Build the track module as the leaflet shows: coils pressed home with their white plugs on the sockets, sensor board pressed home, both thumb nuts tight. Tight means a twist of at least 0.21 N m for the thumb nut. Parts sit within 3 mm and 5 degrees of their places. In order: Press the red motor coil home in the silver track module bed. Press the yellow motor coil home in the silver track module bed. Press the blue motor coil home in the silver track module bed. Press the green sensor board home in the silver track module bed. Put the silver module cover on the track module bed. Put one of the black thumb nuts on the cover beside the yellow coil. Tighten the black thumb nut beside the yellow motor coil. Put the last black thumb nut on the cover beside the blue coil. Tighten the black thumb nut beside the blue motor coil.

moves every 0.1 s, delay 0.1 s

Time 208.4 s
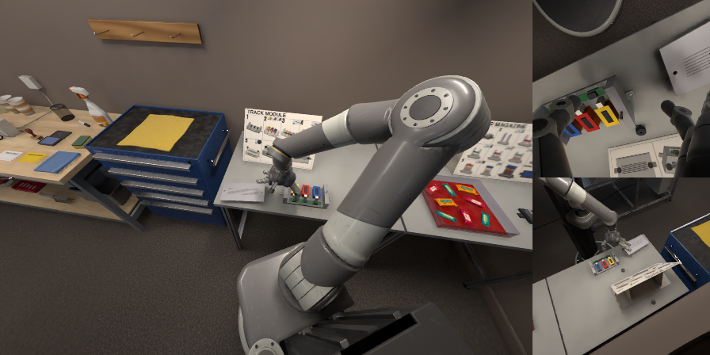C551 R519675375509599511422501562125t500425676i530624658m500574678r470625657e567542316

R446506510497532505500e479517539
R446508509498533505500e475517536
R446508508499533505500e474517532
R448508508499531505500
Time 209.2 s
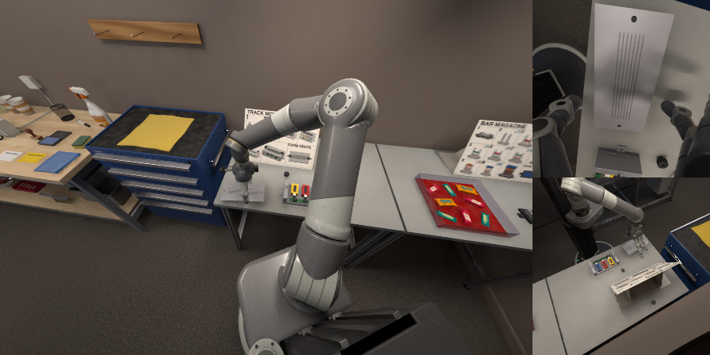C551 R476681383501600499501500600125t500425676i530625657m500574678r470625657e545554344

R496509501500500501500
hold
hold
hold
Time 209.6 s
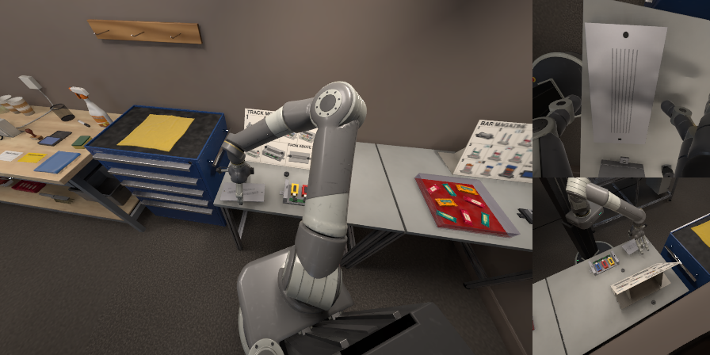C551 R472684383500600499504501600125t500425676i530625657m500574678r470625657e543557346

hold
Rt500499500i500498501r500498501
Rt500494501i500490507m500505501r500491507
Rt500488501i500479514m500506501r500479514
Rt500489501i500475515m500514500r500473516
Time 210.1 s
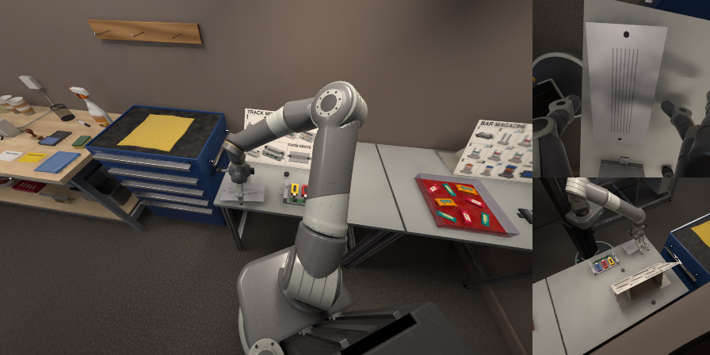C551 R472684383500600499504501600129t500423676i530621660m500575678r470621660e543557346

Rt500490500i500477513r500476514
Ri500485508m500508499
Rt500495499m500503500
Rr500497501
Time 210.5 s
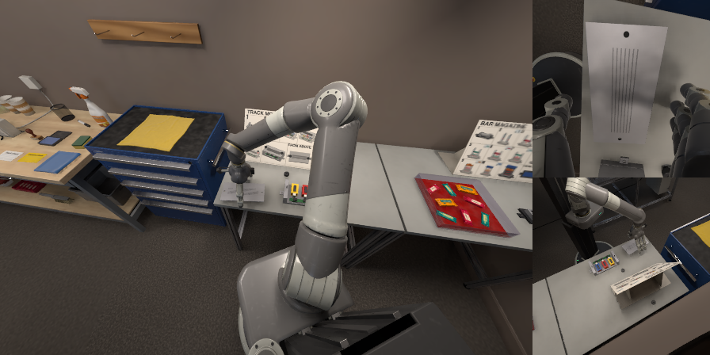C551 R472684383500600499504501600152t500410677i530594676m500589678r470593677e543557346

hold
R500501501t500508500i500491500m500490500r500491500
R499502501t500512500i500487500m500488500r500488500
R499504501t500511500i500488500m500489500r500489500
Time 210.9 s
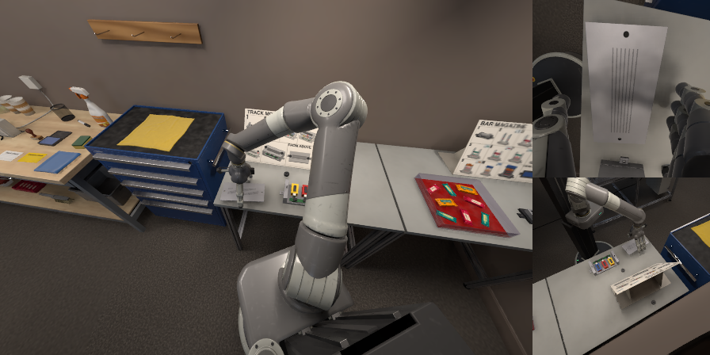C551 R472684383500600499504501600152t500409676i530588678m500588678r470588679e543557346

R500505501t500508499i500496499m500496499r500497499
R500507501t500503500i500497500m500496500r500497500
R500509500t500500499i500498500r500497500
R499509500t500501500r500497500e500506505
